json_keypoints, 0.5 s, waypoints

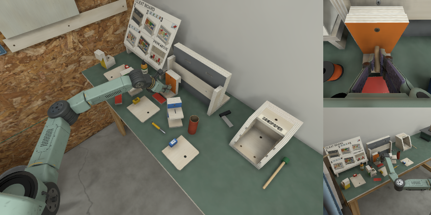R 894 -325 52, 51 -48 -71, -68 -73 1, 11. Base. Camera 187 -420 784, 61 11 -79, 14 -99 -3
{"arm": {"points": [832.9, -266.7, 137.5, 904.9, -313.6, 52.3, 884.0, -335.9, 52.4]}, "base": [0.0, 0.0, 0.000]}

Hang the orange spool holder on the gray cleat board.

{"arm": {"points": [820.5, -264.6, 246.6, 888.9, -315.3, 161.4, 875.2, -330.0, 161.6]}}
